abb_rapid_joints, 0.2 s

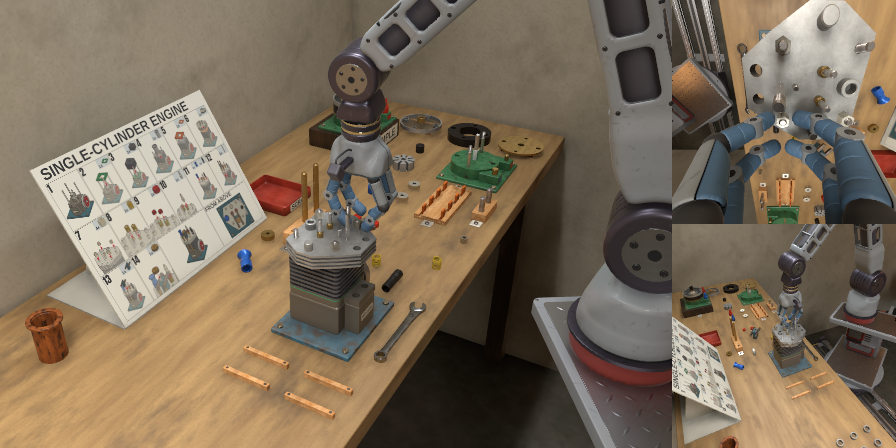R joints 28 14 122 -5 44 7, 659 -217 188, -3 -6 -100, 85 -52 1, 18, tips 18 -17 146, 18 17 145, -18 8 144, -18 -12 144. Torso joints 399. Base. Camera 755 753 761, -5 -85 -52, -100 6 0
MoveAbsJ [28.0,13.8,122.1,-5.4,44.2,7.1], vmax, fine, tool0;
g_MoveTo 18.0;
Set_thumb [17.9,-16.9,145.7];
Set_index [18.4,17.1,145.3];
Set_middle [-18.4,8.1,143.7];
Set_ring [-18.4,-11.7,144.2];
Set_torso [398.8];
Set_base [0.0,0.0,0.0];

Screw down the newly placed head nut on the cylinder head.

MoveAbsJ [28.0,13.9,121.8,-5.6,44.4,4.2], vmax, fine, tool0;
g_MoveTo 18.6;
Set_thumb [17.9,-17.7,146.8];
Set_index [18.4,17.5,146.3];
Set_middle [-18.4,16.4,145.8];
Set_ring [-18.4,-16.9,146.2];
